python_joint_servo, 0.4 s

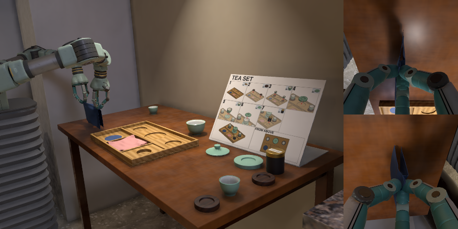R joints 106 26 -108 91 -89 84 66, 508 -70 134, -10 21 -97, -85 49 19, 0, tips 0 -8 148, 6 6 148, -4 6 149. L joints 104 39 -104 101 -99 86 64, 505 152 133, 0 -21 -98, 86 49 -10, 0, tips 0 6 147, 7 -6 148, -7 0 148. Torso joints 304. Base. Camera -27 -1546 442, 53 81 -24, 82 -56 -7
right.servo_j([1.846, 0.447, -1.884, 1.594, -1.558, 1.470, 1.145])
right.gripper.move(0.000)
right.move_thumb(0.000, -0.008, 0.148)
right.move_index(0.006, 0.006, 0.148)
right.move_middle(-0.004, 0.006, 0.149)
left.servo_j([1.819, 0.683, -1.817, 1.763, -1.733, 1.504, 1.114])
left.gripper.move(0.000)
left.move_thumb(0.000, 0.006, 0.147)
left.move_index(0.007, -0.006, 0.148)
left.move_middle(-0.007, 0.000, 0.148)
torso.move(0.304)
base.move(0.000, 0.000, 0.000)

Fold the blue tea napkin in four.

right.servo_j([1.852, 0.475, -1.891, 1.692, -1.485, 1.493, 1.191])
right.move_thumb(0.000, 0.003, 0.142)
right.move_index(-0.006, -0.003, 0.140)
right.move_middle(0.009, -0.005, 0.140)
left.servo_j([1.831, 0.750, -1.805, 1.957, -1.767, 1.492, 1.252])
left.move_thumb(0.000, -0.003, 0.142)
left.move_index(-0.006, 0.004, 0.140)
left.move_middle(0.007, 0.004, 0.140)
torso.move(0.305)
